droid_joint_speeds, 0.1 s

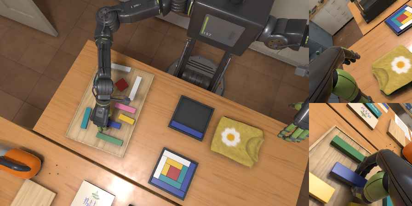R joints 85 52 -90 79 68 -49 31, 633 -313 32, 5 0 -100, 99 8 5, 21, tips 15 28 124, 24 63 125, 7 64 124, -10 40 60, -21 39 54. L joints 4 114 27 118 105 -74 39, 384 328 291, 0 0 -100, -100 0 0, 96, tips 15 12 123, 21 -106 124, 4 -106 125, -13 -107 122, -28 -104 102. Torso joints 367. Base. Camera 692 -32 1014, -24 -12 -96, -41 91 -1

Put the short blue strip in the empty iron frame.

[0.10, 0.03, 0.06, 0.09, 0.06, -0.15, -0.05, 0.94, 0.000, 0.000, 0.000, 0.000, 0.000, 0.000, 0.000, 0.000, 0.000, 0.000, 0.000, 0.000, 0.000, 0.000, 0.000, 0.00, 0.00, 0.00, 0.00, 0.00, 0.00, 0.00, 0.00, 0.000, 0.000, 0.000, 0.000, 0.000, 0.000, 0.000, 0.000, 0.000, 0.000, 0.000, 0.000, 0.000, 0.000, 0.000, 0.000, 0.000, 0.000, 0.00]
